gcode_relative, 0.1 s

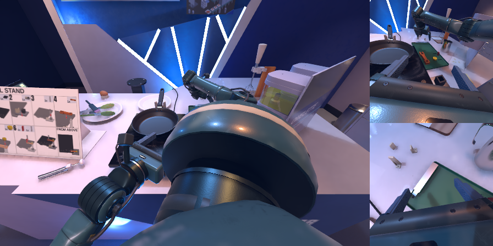R 230 -813 96, -27 -55 -79, -92 40 3, 110. L 219 -332 189, -13 -97 -19, -99 13 0, 110. Base. Head -68 38. Camera 62 -80 496, 29 -73 -62, -93 -37 0

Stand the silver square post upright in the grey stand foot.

T1 G91 G1 X-1.6 Y-4.2 Z-5.1 A-0.9 B0.6 C-2.2 S109.8
